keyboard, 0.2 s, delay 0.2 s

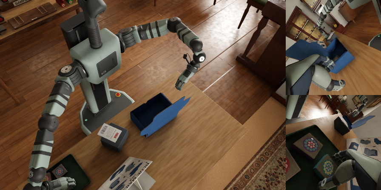R -379 1205 226, 2 100 -5, 85 2 53, 73, tips 12 -4 105, 18 82 106, 3 82 105, -10 82 102. L 239 1098 781, -6 100 -6, 68 9 73, 44, tips 13 -10 104, 18 -68 105, 4 -67 105, -11 -68 102. Base. Camera 2017, 1 84 54, 100 -1 0

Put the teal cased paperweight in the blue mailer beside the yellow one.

R> a1 f3 L> x1
